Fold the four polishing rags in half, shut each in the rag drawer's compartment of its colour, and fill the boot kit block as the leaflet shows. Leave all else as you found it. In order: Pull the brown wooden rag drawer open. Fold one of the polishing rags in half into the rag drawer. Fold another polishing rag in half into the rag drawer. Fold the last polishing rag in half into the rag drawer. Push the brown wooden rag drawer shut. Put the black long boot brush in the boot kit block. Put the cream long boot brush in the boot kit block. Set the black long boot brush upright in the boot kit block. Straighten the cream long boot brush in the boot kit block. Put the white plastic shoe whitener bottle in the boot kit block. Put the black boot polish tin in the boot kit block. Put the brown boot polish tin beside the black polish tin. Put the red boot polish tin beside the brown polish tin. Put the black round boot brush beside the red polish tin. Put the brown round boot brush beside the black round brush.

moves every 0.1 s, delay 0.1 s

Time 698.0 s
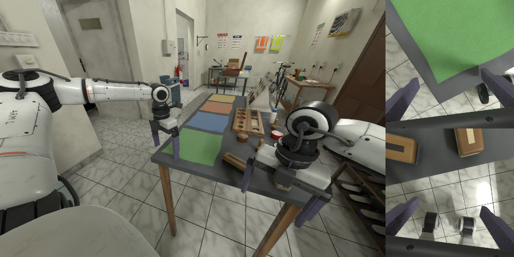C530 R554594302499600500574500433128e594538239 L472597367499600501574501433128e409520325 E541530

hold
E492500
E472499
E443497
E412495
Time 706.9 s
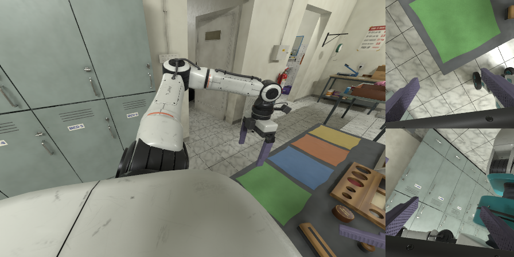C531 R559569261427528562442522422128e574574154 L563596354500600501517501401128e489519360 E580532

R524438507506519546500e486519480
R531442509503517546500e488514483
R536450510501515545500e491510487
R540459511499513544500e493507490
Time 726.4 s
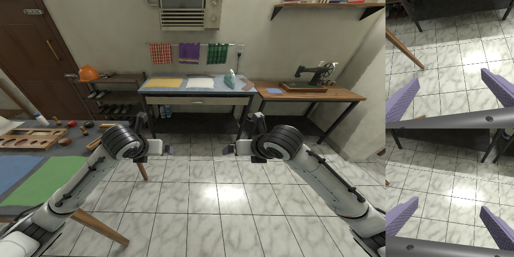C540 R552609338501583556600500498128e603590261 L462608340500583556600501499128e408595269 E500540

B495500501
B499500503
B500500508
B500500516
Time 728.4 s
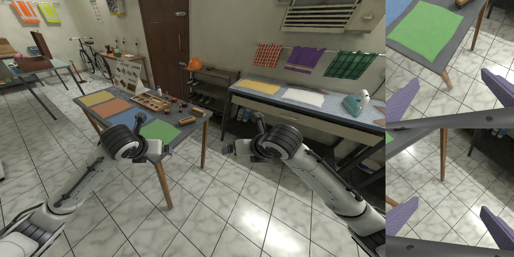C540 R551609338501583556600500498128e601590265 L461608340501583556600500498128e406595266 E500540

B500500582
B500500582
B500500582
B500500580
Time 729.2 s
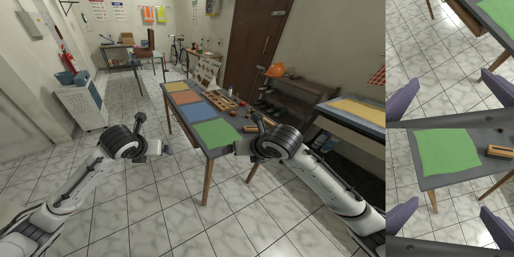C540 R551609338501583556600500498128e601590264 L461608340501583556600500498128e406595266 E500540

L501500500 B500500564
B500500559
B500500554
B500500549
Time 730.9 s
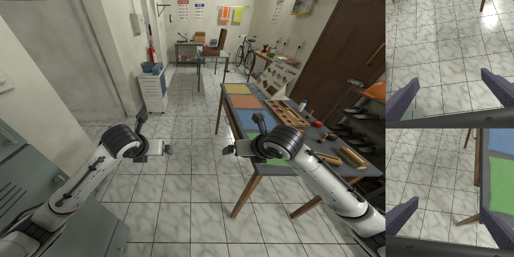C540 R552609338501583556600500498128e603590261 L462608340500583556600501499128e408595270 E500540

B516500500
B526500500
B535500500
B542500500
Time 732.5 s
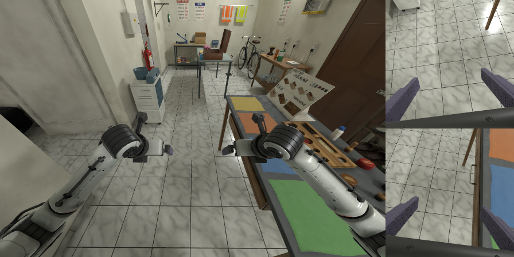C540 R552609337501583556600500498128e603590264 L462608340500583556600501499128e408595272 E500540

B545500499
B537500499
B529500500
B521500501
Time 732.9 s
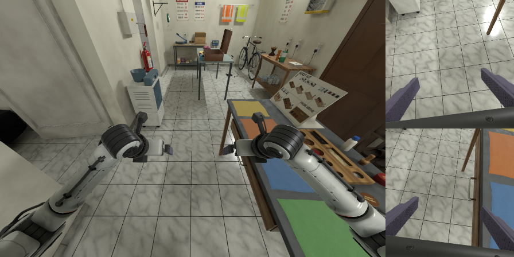C540 R551609337501583556600500498128e603590262 L462608340500583556600501499128e408595270 E500540

B512500500
B505500500
B504500502
B510500505
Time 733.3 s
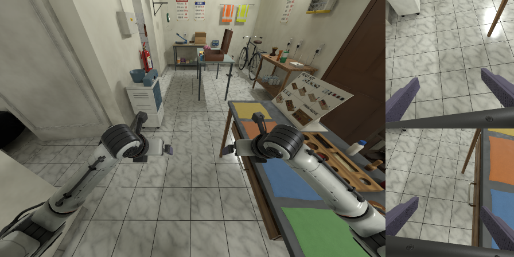C540 R551609338501583556600500498128e603590262 L462608340500583556600501499128e408595270 E500540

B519500508
B526500511
B532500513
B537501516
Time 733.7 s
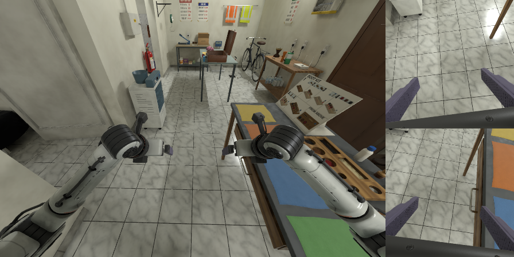C540 R552609338501583556600500498128e603590264 L462608340500583556600501499128e408595271 E500540

B543501518
B548501520
B553501523
B557501525
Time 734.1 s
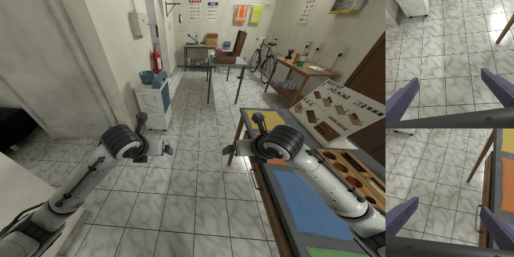C540 R551609338501583556600500498128e603590265 L462608340500583556600501498128e408595272 E500540

B561501526
B564502527
B566502528
L499500500 B568502529
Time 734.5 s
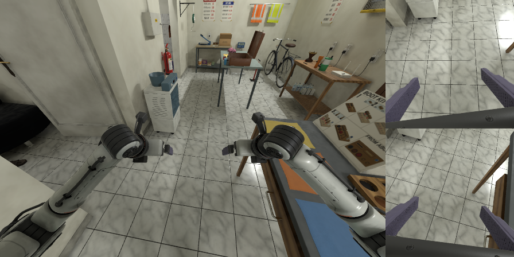C540 R551609338501583556600500498128e603590266 L462608340500583556600501498128e408595272 E500540

R499500500 B570502530
B571502531
B571502531
B571502530
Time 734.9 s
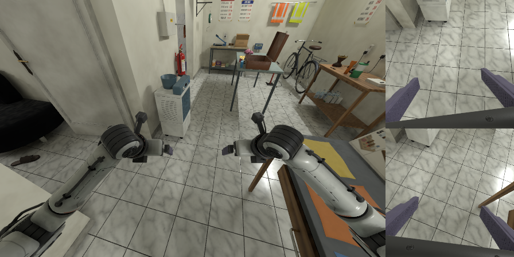C540 R551609338501583556600500498128e602590266 L462608340500583556600501498128e407595272 E500540

B570502530
B568502529
B565502528
B562501527
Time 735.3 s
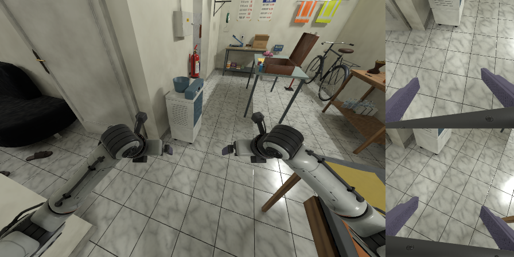C540 R551609338501583556600500498128e602590266 L462608340500583556600501498128e408595272 E500540

B559501526
B555501524
B550501521
B545501519
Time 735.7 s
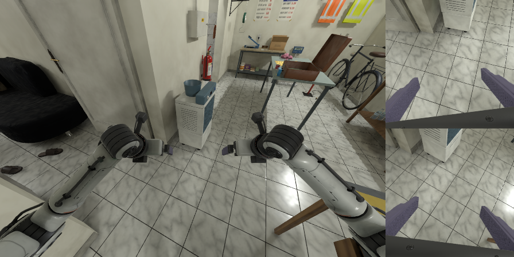C540 R551609338501583556600500498128e603590264 L462608340500583556600501498128e408595271 E500540

B540501517
R501500499 L501500500 B535500515
B528500512
B522500509
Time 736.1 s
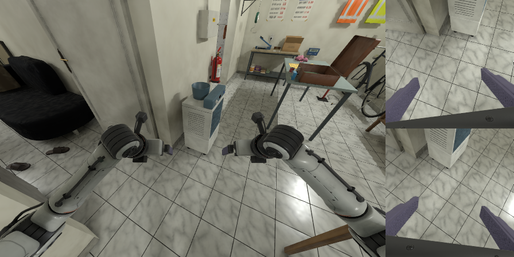C540 R552609337501583556600500498128e603590263 L462608340500583556600501498128e408595270 E500540

B515500507
R500499500 B509500504
hold
B500500496
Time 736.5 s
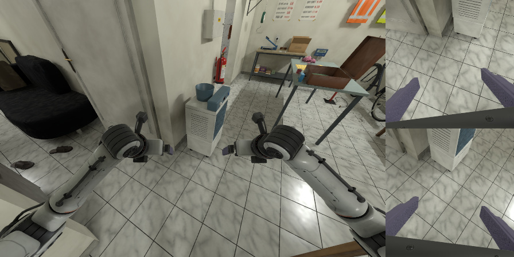C540 R552609338501583556600500498128e603590261 L462608340500583556600501498128e408595269 E500540

B499500491
B500500485
B500500480
B500500475
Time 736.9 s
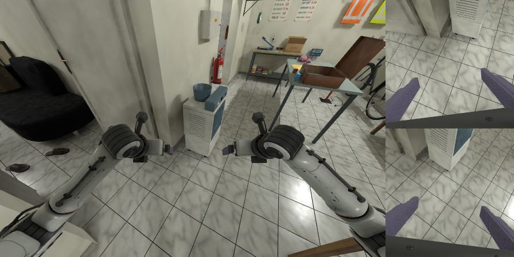C540 R552609338501583556600500498128e604590260 L462608340500583556600501498128e409595270 E500540

B500500470
B501500465
R501500500 B501500460
L501500500 B500500455
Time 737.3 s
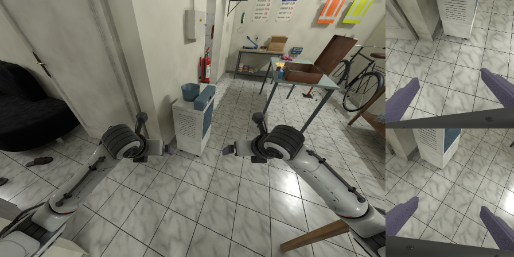C540 R552609338501583556600500498128e604590259 L462608340500583556600501499128e409595271 E500540

B500500451
R500500499 B500500447
B500500443
B500500439
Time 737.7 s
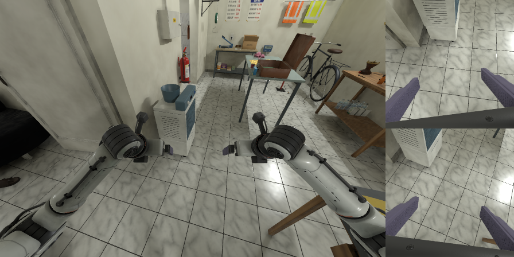C540 R552609337501583556600500498128e605590258 L462608340500583556600501499128e410595272 E500540

B500500435
B500500432
R501500500 L501500501 B500500429
B500500426
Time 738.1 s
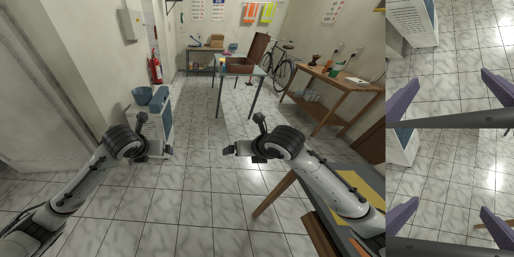C540 R552609337501583556600500498128e605590258 L462608340500583556600501499128e410595272 E500540

B500500423
B500500421
B500500420
B500500419
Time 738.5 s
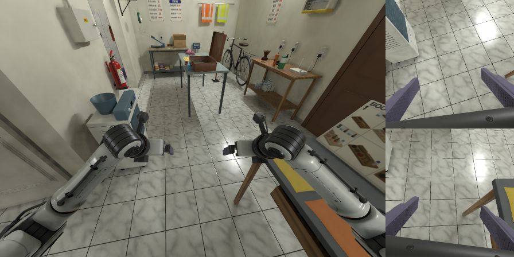C540 R552609337501583556600500498128e605590257 L462608340500583556600501499128e411595273 E500540

B500500417
B500500416
B500500416
B500500416
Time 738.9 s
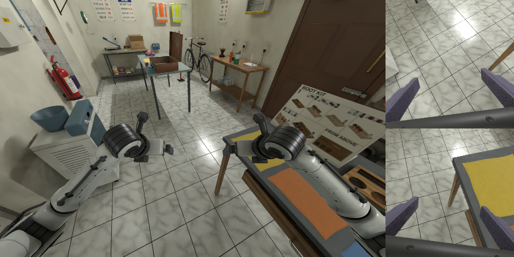C540 R552609337501583556600500498128e605590257 L462608340500583556600501499128e411595273 E500540

B500500415
B500500416
B500500417
B500500418
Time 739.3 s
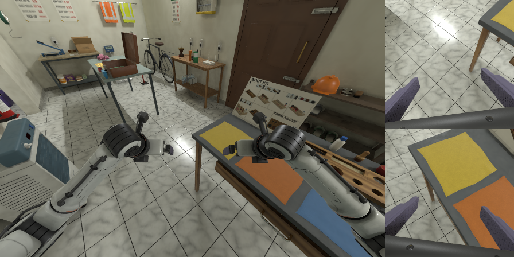C540 R552609337501583556600500498128e605590257 L462608340500583556600501499128e411595273 E500540

B500500420
B500500422
B500500424
B500500426
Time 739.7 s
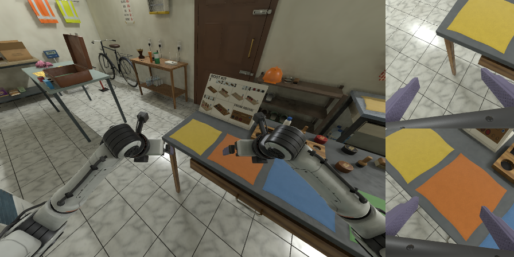C540 R552609337501583556600500498128e605590258 L462608340500583556600501499128e411595272 E500540

B500500429
B500500432
B500500435
B500500439
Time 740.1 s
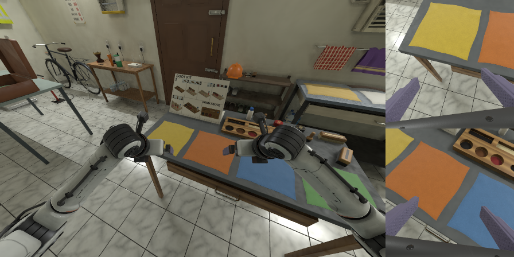C540 R552609337501583556600500498128e605590258 L462608340500583556600501499128e410595272 E500540

B500500443
R499500500 L499500499 B500500447
B500500451
B500500456
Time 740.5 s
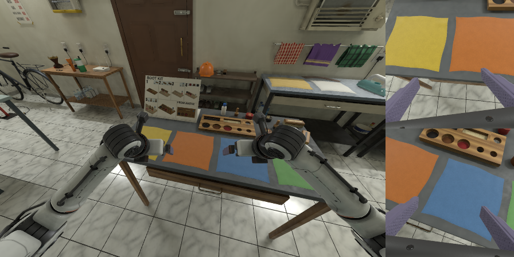C540 R552609337501583556600500498128e604590259 L462608340500583556600501499128e410595271 E500540

B500500460
B500500465
B500500470
B500500475
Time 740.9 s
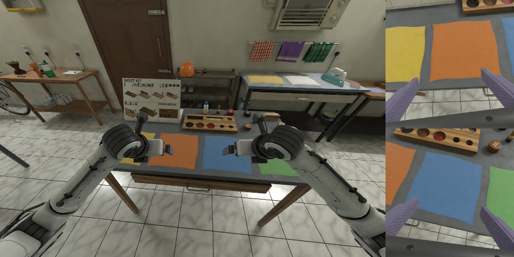C540 R552609337501583556600500498128e604590260 L462608340500583556600501499128e409595271 E500540

R499500500 L499500500 B500500480
B500500486
R499500501 L499500500 B500500491
hold
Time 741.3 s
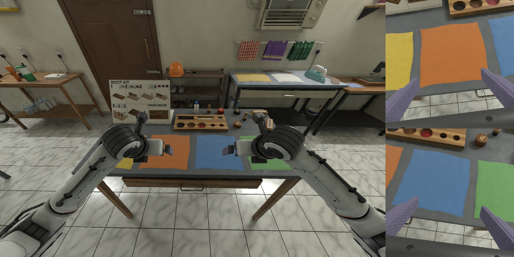C540 R552609337501583556600500498128e603590261 L462608340500583556600501499128e408595270 E500540

hold
hold
L501501499500501501500
L502503497501502502496
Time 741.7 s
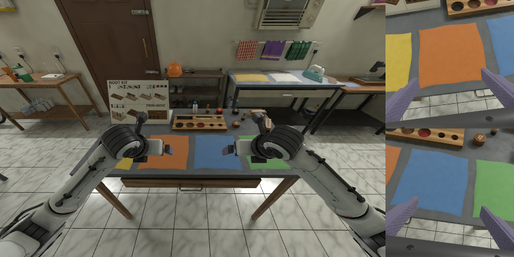C540 R552609338501583556600500498128e603590261 L462608340500583556600501498128e408595269 E500540

L503505495502503503500
L504508493502504504492
L505510491503506505500
L506513489504508507495
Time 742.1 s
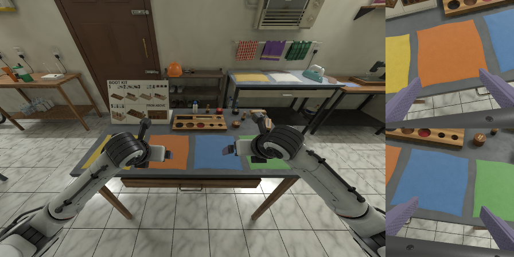C540 R552609338501583556600500498128e603590261 L464612337499581559599507492120e407596267 E500540

L508515487504509508500
L509516485504509509494
L510517484505510510500
L509517485505510510494
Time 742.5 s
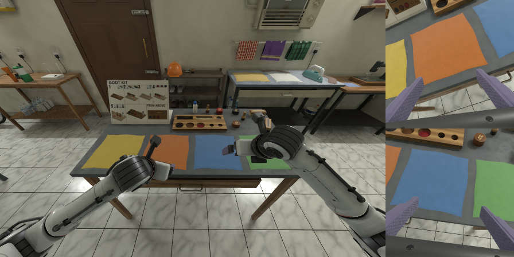C540 R552609338501583556600500498128e603590261 L467619330497576565595522479109e404598262 E500540

L509516485505510509500
L510516485505511509495
L510517486504511509500
L510517488504510509494
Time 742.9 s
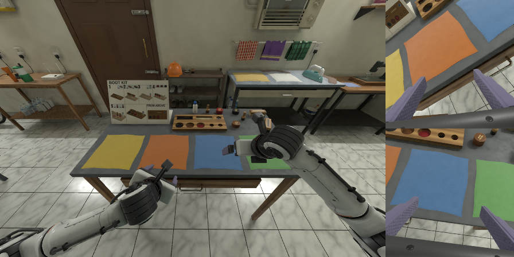C540 R552609338501583556600500498128e603590261 L472626324498570571586537466098e402599258 E500540

L510517489505510510500
L511517491505510510495
L511518493505510509500
L510518496505510509494
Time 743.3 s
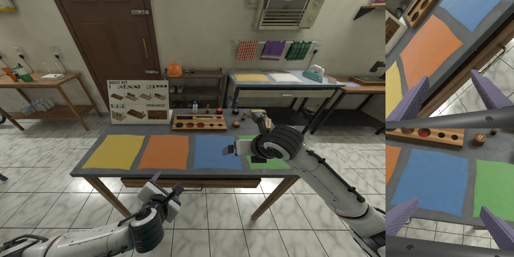C540 R552609338501583556600500498128e603590261 L476634320499564577574552458087e403601256 E500540

L510518497505510509500e500499501
L511519497504510509494
L511519498504510509500
L511518498505511509494
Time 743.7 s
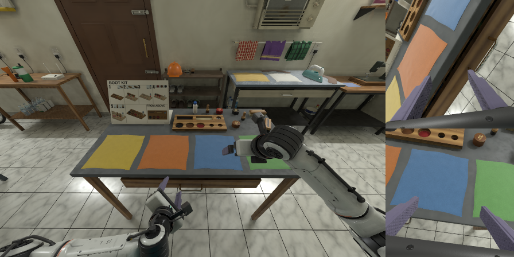C540 R552609338501583556600500498128e603591261 L481642318502558582558566452075e404601256 E500540

L511518498505511510500
L511518498504510510495
L511518498504510509500
L511518497505510509494
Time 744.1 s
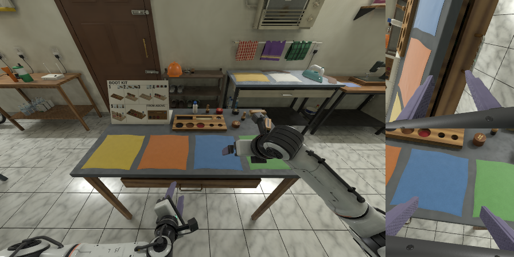C540 R552609338501583556600500498128e603591261 L485651317507552585540577450064e406602256 E500540

L511518498505510509500
L511518498504511509494
L511518498504511509500e506501506
L511518498505510509496e508502506
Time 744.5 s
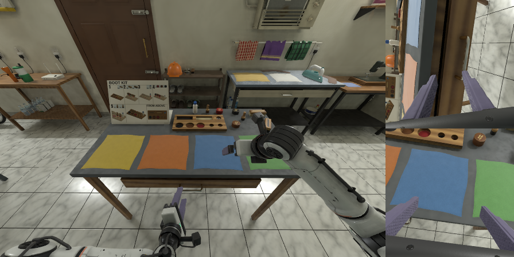C540 R552609338501583556600500498128e603590261 L490659316514547587520585451052e409603257 E500540

L510517498504509509500
L509515497503508508497
L508512497503507506500
L506509498502505504500
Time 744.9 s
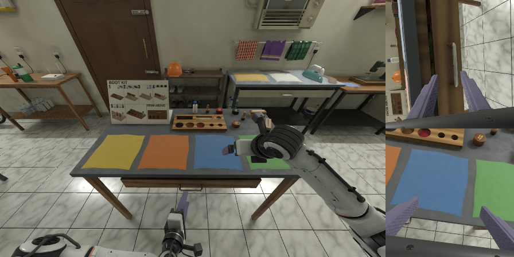C540 R552609338501583556600500498128e603590261 L494665315520543588504590456045e412604258 E500540

L503507499501503503500
L502505500501502502500
hold
L501500500500501500503
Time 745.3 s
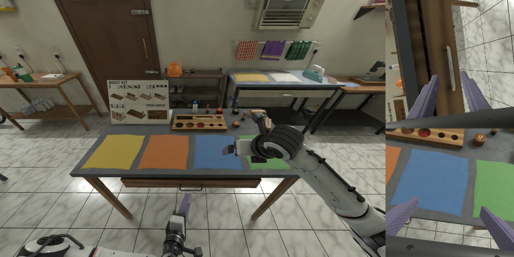C540 R552609338501583556600500498128e603590261 L495667315522542588500590457045e413605258 E500540

hold
hold
L499500500500500500496
hold
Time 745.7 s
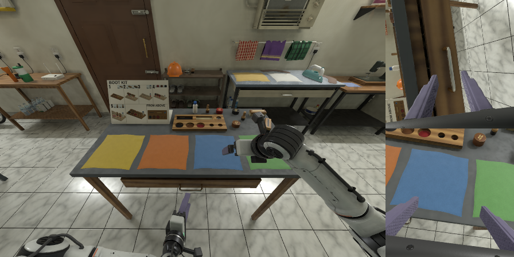C540 R552609338501583556600500498128e603590261 L495667315522542588499590457048e413605258 E500540

L500500500
L501500500500500500506
hold
hold
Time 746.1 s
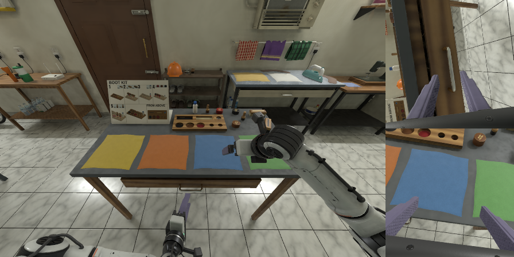C540 R552609338501583556600500498128e603590261 L496667315522542588499590457044e413605258 E500540

L500502505
L501505511500499500495
L503508518
L504511522500500500497
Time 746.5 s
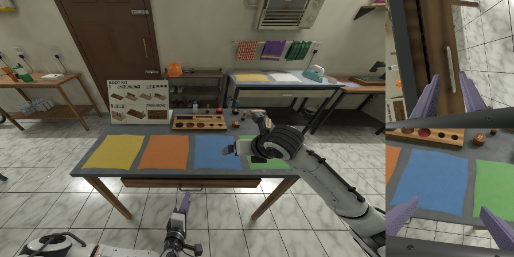C540 R552609338501583556600500498128e603590261 L496669320521542588500590457039e415605259 E500540

L504512524
L503511523e512498511
L503508519
L502507513499500501500
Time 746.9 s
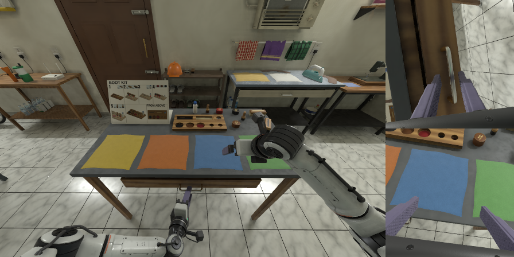C540 R552609338501583556600500498128e603590261 L498674329521542588500591458036e421605263 E500540

L501503506
L500501502500500500503
hold
hold
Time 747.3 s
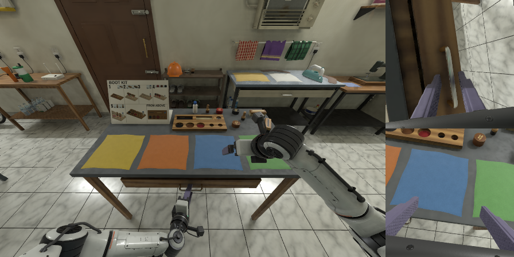C540 R552609338501583556600500498128e603590261 L498675331521542588499590457036e422605264 E500540

hold
L500500499500500500495
hold
hold
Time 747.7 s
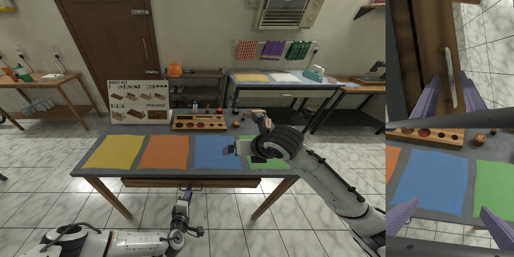C540 R552609338501583556600500498128e603590261 L498675331521542588499590457038e422605263 E500540

hold
hold
L500500501500500500466
hold
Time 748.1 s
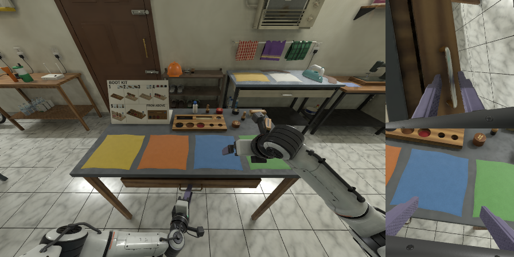C540 R552609338501583556600500498128e603590261 L498675331521542588499590457014e422605263 E500540

hold
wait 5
L500497502 B499500500
B498500500
B497500500
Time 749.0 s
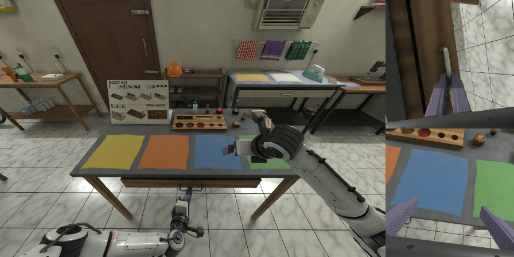C540 R552609338501583556600500498128e603590261 L498676331521543588499590456009e422605263 E500540

B496500500
B496500500
B495500500
B495500500
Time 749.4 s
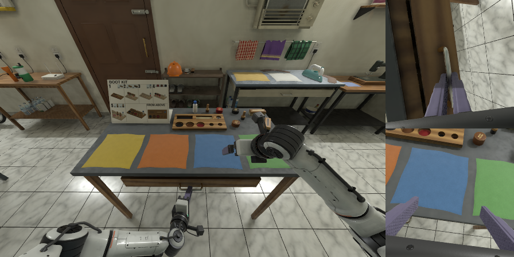C540 R552609338501583556600500498128e603590261 L498676331521543588499590457009e422604263 E500540

B494500500
B493500500
B493500500
B493500500
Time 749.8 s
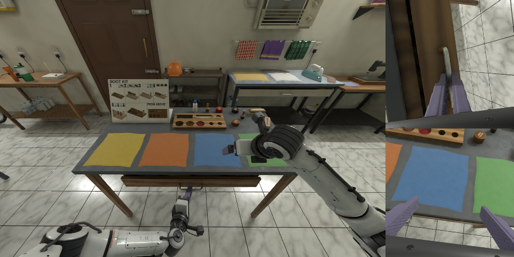C540 R552609338501583556600500498128e603590261 L498676331521543588500590457009e422604263 E500540

B492500500
B491500500
B490500500
B490500500
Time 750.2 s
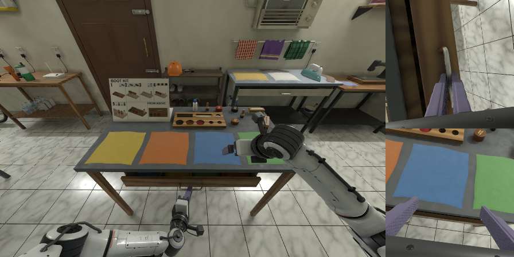C540 R552609338501583556600500498128e603590260 L498676331521543588500590457009e422604263 E500540

B489500500
B489500500
B489500500
B488500500
